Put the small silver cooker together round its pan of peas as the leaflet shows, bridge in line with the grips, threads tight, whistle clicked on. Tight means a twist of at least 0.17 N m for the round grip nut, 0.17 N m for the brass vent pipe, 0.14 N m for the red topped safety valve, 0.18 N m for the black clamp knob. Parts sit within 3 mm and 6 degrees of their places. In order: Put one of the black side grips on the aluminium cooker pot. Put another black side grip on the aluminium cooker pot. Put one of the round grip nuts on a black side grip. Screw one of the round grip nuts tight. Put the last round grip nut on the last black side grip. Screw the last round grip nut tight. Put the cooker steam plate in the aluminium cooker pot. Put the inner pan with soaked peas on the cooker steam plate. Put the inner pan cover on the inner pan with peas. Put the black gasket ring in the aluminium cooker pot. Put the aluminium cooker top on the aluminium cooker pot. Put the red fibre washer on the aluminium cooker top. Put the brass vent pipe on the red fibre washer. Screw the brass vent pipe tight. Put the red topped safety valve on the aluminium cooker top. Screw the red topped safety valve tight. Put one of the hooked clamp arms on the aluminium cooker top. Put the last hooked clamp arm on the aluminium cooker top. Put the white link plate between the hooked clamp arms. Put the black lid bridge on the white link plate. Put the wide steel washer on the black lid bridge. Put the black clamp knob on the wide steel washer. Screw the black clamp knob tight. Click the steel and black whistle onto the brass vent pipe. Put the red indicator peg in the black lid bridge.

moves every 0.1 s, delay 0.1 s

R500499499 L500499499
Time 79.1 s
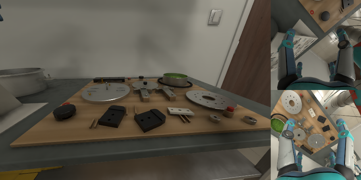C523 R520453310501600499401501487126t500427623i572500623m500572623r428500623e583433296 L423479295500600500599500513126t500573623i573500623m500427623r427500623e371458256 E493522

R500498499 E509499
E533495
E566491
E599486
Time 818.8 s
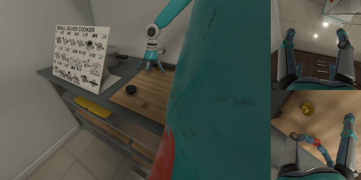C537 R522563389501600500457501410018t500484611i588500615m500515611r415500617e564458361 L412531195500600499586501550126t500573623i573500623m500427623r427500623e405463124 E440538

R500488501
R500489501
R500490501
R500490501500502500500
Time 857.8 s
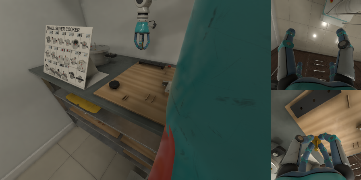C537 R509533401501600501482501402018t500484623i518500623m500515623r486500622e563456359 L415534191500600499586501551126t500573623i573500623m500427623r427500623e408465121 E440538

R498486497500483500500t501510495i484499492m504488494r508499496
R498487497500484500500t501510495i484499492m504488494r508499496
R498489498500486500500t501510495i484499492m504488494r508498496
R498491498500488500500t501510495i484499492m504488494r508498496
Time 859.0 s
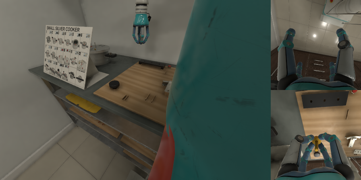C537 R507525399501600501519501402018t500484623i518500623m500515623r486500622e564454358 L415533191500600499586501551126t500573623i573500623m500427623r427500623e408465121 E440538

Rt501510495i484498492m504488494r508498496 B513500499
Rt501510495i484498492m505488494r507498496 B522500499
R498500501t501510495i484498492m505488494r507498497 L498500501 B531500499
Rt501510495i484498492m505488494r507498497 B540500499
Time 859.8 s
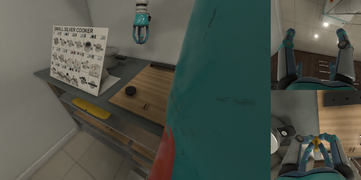C538 R505527402501600501518501402018t500484623i518500623m500515623r486500623e564455358 L410535195499600499587501550126t500573623i573500623m500427623r427500623e405467122 E440538

Rt501510495i484498492m505488494r507498496 B568500499
Rt501510495i484498492m505488494r507498497 B569500499
Rt501510495i484498492m505488494r507498497 B569500499
Rt501510495i484498492m505488494r507498497 B567499499
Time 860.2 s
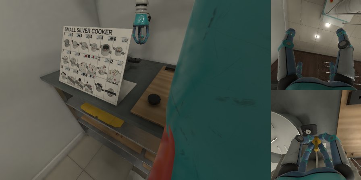C537 R503526401501600501519501402018t500484623i518500623m500515623r486500622e563454359 L412534193500600499586501551126t500573623i573500623m500427623r427500623e408465120 E440538

Rt501510495i484498492m505488494r508498497 B565499499
Rt501510495i484498493m505488495r508498497 B561499501
Rt501510495i484498493m505488495r508498497 B556499501
Rt501510495i484498492m505488494r507498496 B549499501
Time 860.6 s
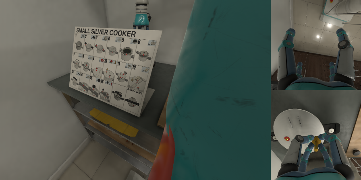C538 R504527396501600501519501402018t500484623i518500623m500516623r486500623e564455353 L411535188500600499586501551126t500573623i573500623m500427623r427500623e407467116 E440538

Rt501510495i484498492m505488494r507498496 B542499502
R503498499500500501500t501510495i484498492m505488494r507498496 B533499503
Rt501510495i484498492m505488494r507498497 B524500503
R502498499t501510495i484498492m505488494r507498497 B514500503
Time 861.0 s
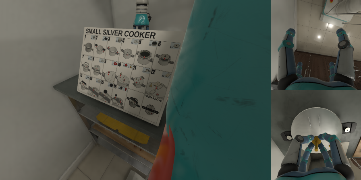C539 R507526399500600501518501402018t500484623i518500623m500515623r486500622e565454356 L412534192500600499587501550126t500573623i573500623m500427623r427500623e406465121 E440538

Rt501510495i484498492m505488494r507498497
Rt501510495i484498492m505488494r507498497
Rt501510495i484498492m505488494r507498497
Rt501510495i484498492m505488494r507498497
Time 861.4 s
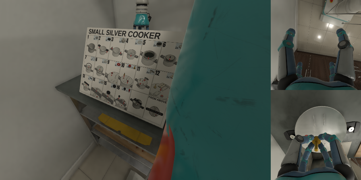C539 R508526399500600501518501402018t500484623i518500623m500515623r486500623e564454357 L414534192499600499587501550126t500573623i573500623m500427623r427500623e405466122 E440538

Rt501510495i484498492m505488494r507498497
Rt501510495i484498492m505488494r507498497
Rt501510495i484498492m505488494r507498497
Rt501510495i484498492m505488494r507498497
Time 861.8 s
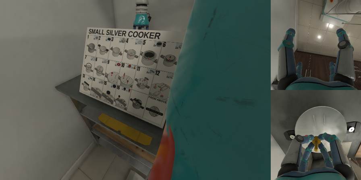C539 R508526399500600501518501402018t500484623i518500623m500515623r486500623e564454358 L413534192500600499587501550126t500573623i573500623m500427623r427500623e405466122 E440538

Rt501510495i484498492m505488494r507498497
Rt501510495i484498492m505488494r507498497
Rt501510495i484498492m505488494r507498497
Rt501510495i484498492m505488494r507498497
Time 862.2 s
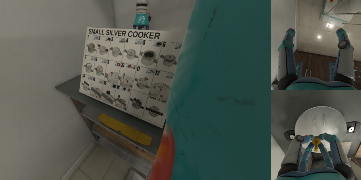C539 R508526400500600501518501402018t500484623i518500623m500515623r486500623e564454358 L413534192500600499587501550126t500573623i573500623m500427623r427500623e405466122 E440538

Rt501510495i484498492m505488494r507498497
Rt501510495i484498492m505488494r507498497
Rt501510495i484498492m505488494r507498497
R500499500t501510495i484498492m505488494r507498497
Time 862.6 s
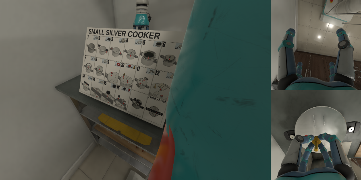C539 R508526400500600501518501402018t500484623i518500623m500515623r486500623e564454358 L413534192500600499587501550126t500573623i573500623m500427623r427500623e405466122 E440538

R497499500t501510495i484498492m505488494r507498497
R495500499t501510495i484498492m505488494r507498497
R493500500500499500500t501510495i484498492m505488494r507498497
R491501500500498500500t501510495i484498492m505488494r507498497
